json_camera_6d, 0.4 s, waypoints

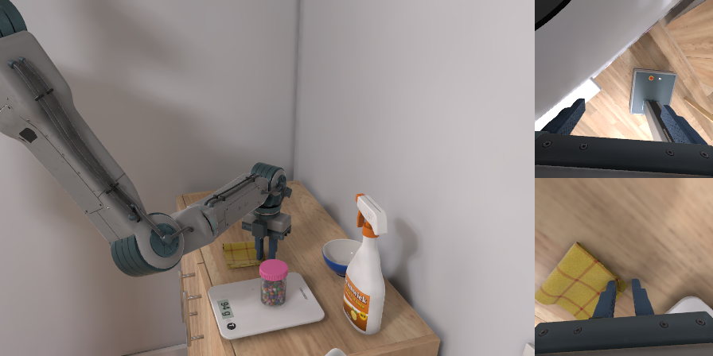R -3 193 1173, -1 91 41, 88 20 -42, 22. L -812 -294 1214, -1 91 41, 89 20 -42, 110. Camera 678, 1 -91 -41
{"right": {"position": [-0.003, 0.193, 1.173], "rotation": [0.469, -0.357, 0.808, 0.883, 0.203, -0.423], "gripper": 0.022}, "left": {"position": [-0.812, -0.294, 1.214], "rotation": [0.464, -0.356, 0.811, 0.886, 0.200, -0.419], "gripper": 0.110}}

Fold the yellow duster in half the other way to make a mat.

{"right": {"position": [-0.005, 0.182, 1.169], "rotation": [0.468, -0.356, 0.809, 0.884, 0.208, -0.419], "gripper": 0.022}, "left": {"position": [-0.812, -0.294, 1.214], "rotation": [0.464, -0.357, 0.811, 0.886, 0.200, -0.419], "gripper": 0.110}}
